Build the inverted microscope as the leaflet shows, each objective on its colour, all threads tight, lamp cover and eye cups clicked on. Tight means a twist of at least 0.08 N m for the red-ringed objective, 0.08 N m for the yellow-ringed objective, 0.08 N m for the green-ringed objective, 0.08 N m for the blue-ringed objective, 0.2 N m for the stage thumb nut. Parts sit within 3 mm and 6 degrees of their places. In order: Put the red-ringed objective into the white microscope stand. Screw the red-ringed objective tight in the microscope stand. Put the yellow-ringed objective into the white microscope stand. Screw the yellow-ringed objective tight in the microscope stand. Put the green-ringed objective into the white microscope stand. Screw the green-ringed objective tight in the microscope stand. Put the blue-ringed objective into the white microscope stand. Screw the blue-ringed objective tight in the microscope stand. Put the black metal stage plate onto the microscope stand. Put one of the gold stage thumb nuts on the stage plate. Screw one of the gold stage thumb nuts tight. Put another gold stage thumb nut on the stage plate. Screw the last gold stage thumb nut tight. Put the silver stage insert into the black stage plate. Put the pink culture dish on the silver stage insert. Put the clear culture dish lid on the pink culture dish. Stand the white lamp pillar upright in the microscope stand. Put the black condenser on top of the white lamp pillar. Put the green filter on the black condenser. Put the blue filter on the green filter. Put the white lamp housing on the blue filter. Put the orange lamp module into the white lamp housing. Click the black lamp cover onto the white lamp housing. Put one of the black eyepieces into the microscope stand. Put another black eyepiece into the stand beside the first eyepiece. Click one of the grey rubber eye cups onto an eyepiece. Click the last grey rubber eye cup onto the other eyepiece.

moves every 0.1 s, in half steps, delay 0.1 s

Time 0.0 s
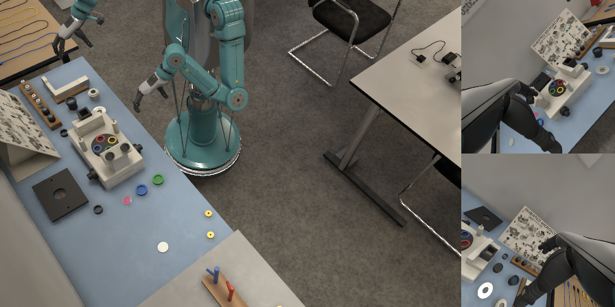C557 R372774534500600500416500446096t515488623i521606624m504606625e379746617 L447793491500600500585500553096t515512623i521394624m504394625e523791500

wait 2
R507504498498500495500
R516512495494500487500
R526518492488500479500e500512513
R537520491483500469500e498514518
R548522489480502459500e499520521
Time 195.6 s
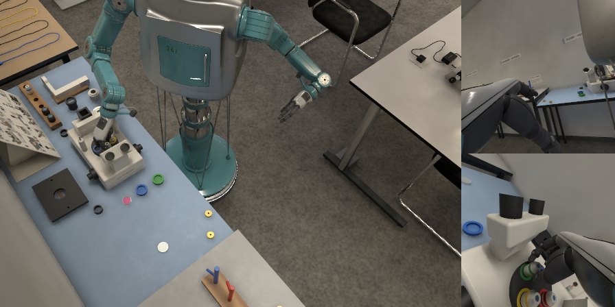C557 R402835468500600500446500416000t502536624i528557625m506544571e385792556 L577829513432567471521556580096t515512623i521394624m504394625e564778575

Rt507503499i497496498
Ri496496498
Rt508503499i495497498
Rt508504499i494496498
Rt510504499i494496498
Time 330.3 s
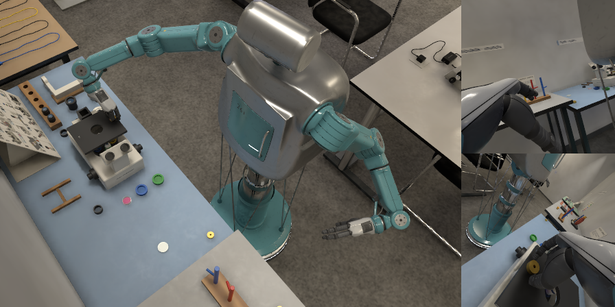C557 R405822493500600500570500429012t502528625i528566626m506545569e447757533 L614829386428567514563556555096t515512623i521394624m504394625e639778443

Rt503509499i498492498
Rt507509499i495491498
Rt507505500i495494499
Rt507503500
Ri495495499
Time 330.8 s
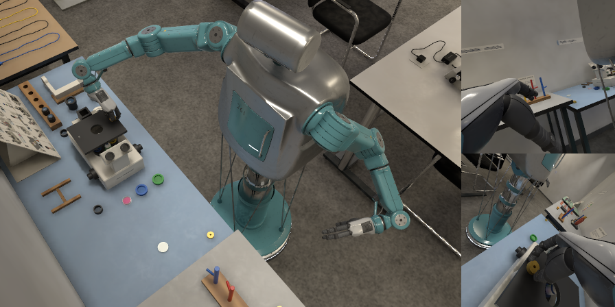C557 R405822493500600500570500429001t501536624i528560626m506545569e447757533 L614829386428567514563556555096t515512623i521394624m504394625e639778443

Rt508502499i495496498
Rt509503499i494496498
Rt510503498i494495497
Rt510504499i493495498
Rt510505498i494494498
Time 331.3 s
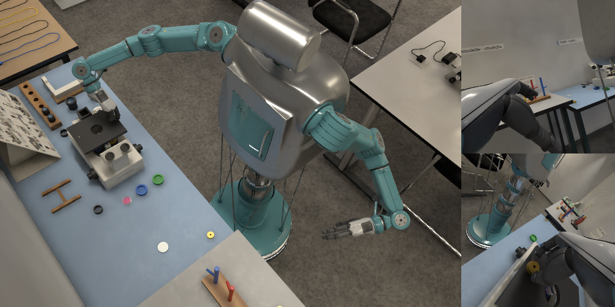C557 R405822493500600500570500429008t508531624i522564626m506545569e447757533 L614829386428567514563556555096t515512623i521394624m504394625e639778443

Ri495493498
Rt504499500i497501500
Rt502496500i499503500
Rt501495500i500505500
Rt497497500i503503500
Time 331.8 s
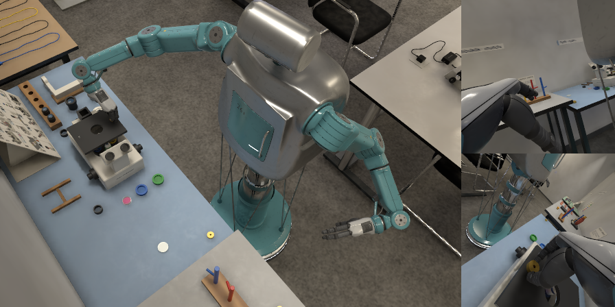C557 R405822493500600500570500429013t514527624i515567626m506545569e447757533 L614829386428567514563556555096t515512623i521394624m504394625e639778443

Rt491500500i509500500
Rt486505500i514495500
Rt486508500i513493500
Rt492508499i507493499
Rt500509500i500492499
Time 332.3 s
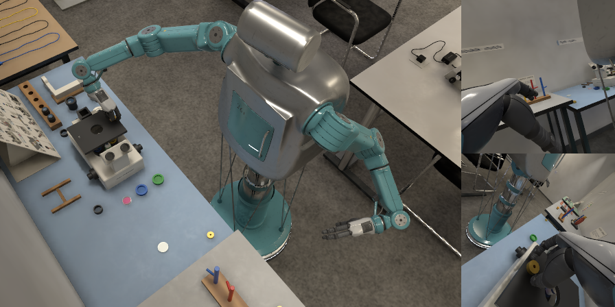C557 R405822493500600500570500429009t500530625i530564626m506545569e447757533 L614829386428567514563556555096t515512623i521394624m504394625e639778443

Rt506509499i496491498
Rt507508499i495491498
Rt507504500i496494499
Ri495495499
Rt508503499i495496498
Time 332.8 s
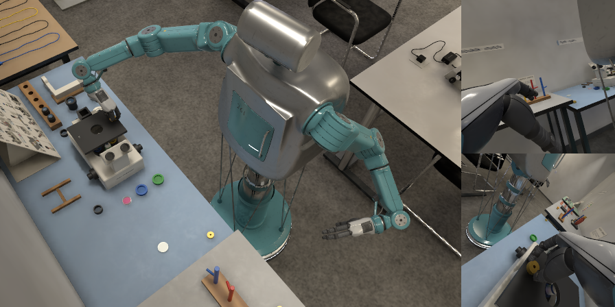C557 R405822493500600500570500429001t502536624i528560626m506545569e447757533 L614829386428567514563556555096t515512623i521394624m504394625e639778443

Rt509503499i494496498
Rt510503498i493496497
Rt510504499i493495498
Rt510505498i493494498
Rt509507498i495493498
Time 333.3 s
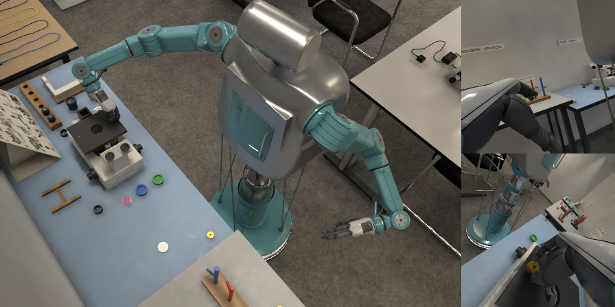C557 R405822493500600500570500429009t508530624i520565626m506545569e447757533 L614829386428567514563556555096t515512623i521394624m504394625e639778443

Rt508508498
Rt503498500i498502500
Rt502495500i500505500
Rt499496500i501504500
Rt494498500i507502500
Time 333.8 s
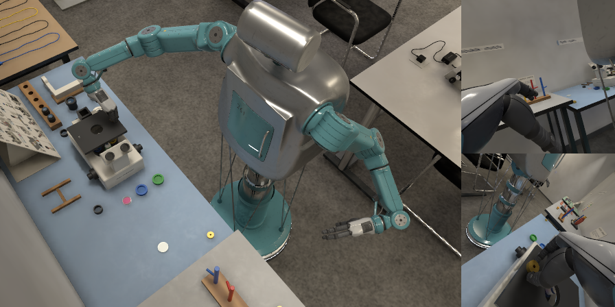C557 R405822493500600500570500429015t514526625i515568626m506545569e447757533 L614829386428567514563556555096t515512623i521394624m504394625e639778443

Rt487503500i512497500
Rt485507500i514493500
Rt489508499i510492499
Rt497509499i503492499
Rt504509499i497492498
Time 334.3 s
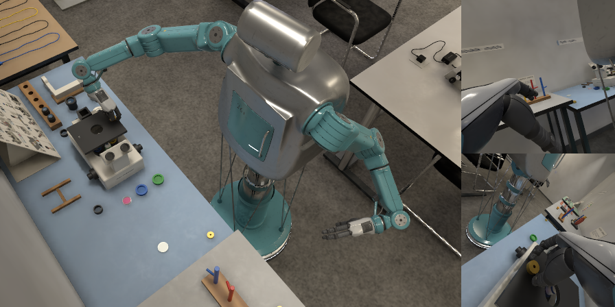C557 R405822493500600500570500429007t498531624i531562625m506545569e447757533 L614829386428567514563556555096t515512623i521394624m504394625e639778443

Rt507509499i494491498
Rt507505500i495493499
Rt507504500i496494499
Rt508503500i496495498
Rt509503499i494495498
